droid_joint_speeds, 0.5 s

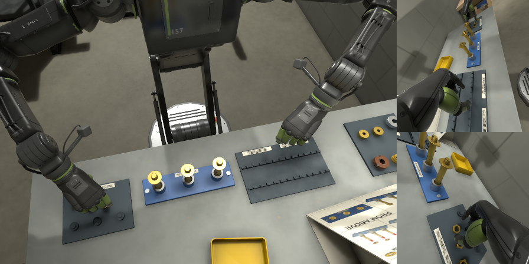R joints 49 77 -60 103 88 -45 -15, 461 -347 62, 0 0 -100, 81 58 0, 25, tips 15 19 125, 15 75 126, 6 43 74, -10 40 66, -22 39 59. L joints 98 68 -108 118 97 -44 -15, 419 203 124, 0 0 -100, -50 87 0, 19, tips 15 -23 124, 15 -71 125, 6 -43 74, -10 -40 65, -21 -39 60. Torso joints 440. Base. Camera 693 -129 786, -46 12 -88, 23 97 1

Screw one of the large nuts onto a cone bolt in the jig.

[0.01, -0.01, 0.00, -0.02, 0.01, -0.01, -0.02, 0.74, 0.000, 0.000, 0.000, 0.000, 0.000, 0.000, 0.000, 0.000, 0.000, 0.000, 0.000, 0.000, 0.000, 0.000, 0.000, 0.01, 0.00, 0.00, 0.01, 0.00, 0.00, 0.00, 0.80, 0.000, 0.000, 0.000, 0.000, 0.000, 0.000, 0.000, 0.000, 0.000, 0.000, 0.000, 0.000, 0.000, 0.000, 0.000, -0.002, 0.000, 0.000, 0.000]
